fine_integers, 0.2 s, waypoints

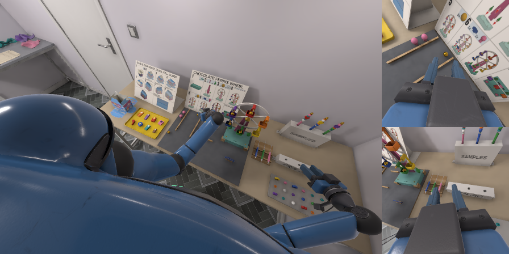R 480 -392 219, 80 28 -53, 33 -94 0, 33. L 636 205 132, 52 54 -67, 72 -69 1, 36. Base. Camera 93 31 823, 49 24 -84, 44 -90 0
47981,-39246,21862,-25760,-4444,-14274,3267,63590,20468,13180,-24000,-10284,-10778,3589,0,0,0

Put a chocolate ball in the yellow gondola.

48027,-39262,21833,-25760,-4443,-14269,3267,66889,23388,10854,-23144,-11559,-10189,3589,13,-2,-1
